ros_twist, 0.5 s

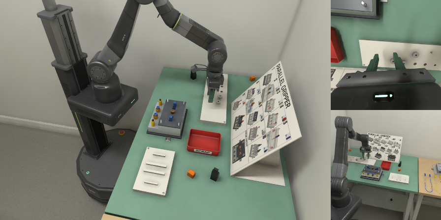R 582 107 81, 0 0 -100, -40 92 0, 42. Base. Camera 773 -735 774, -33 65 -68, 89 45 -1

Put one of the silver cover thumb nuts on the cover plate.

twist: {linear: {x: 0.060, y: 0.082, z: -0.048}, angular: {x: 0.00, y: 0.00, z: 0.73}}
gripper: {position: 0.042}
cmd_vel: {linear: {x: 0.000, y: 0.000}, angular: {z: 0.000}}
